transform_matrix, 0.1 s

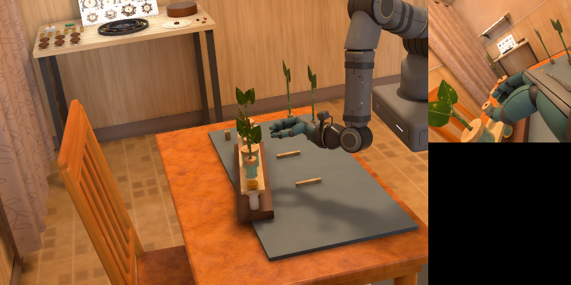R 496 78 172, 98 -14 -15, -13 -99 3, 18, tips 12 24 104, 18 55 106, 4 55 105. Base. Camera 752 1483 845, -6 -90 -43, -99 12 -11
matrix: 0.156 -0.133 0.979 0.496 0.009 -0.991 -0.136 0.078 0.988 0.030 -0.154 0.172; gripper: 0.018; thumb: 0.012 0.024 0.104; index: 0.018 0.055 0.106; middle: 0.004 0.055 0.105
base: 0.000 0.000 0.000

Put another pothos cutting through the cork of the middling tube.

matrix: 0.153 -0.309 0.939 0.460 -0.023 -0.951 -0.309 0.048 0.988 0.026 -0.153 0.172; thumb: 0.013 0.024 0.104; middle: 0.004 0.054 0.105
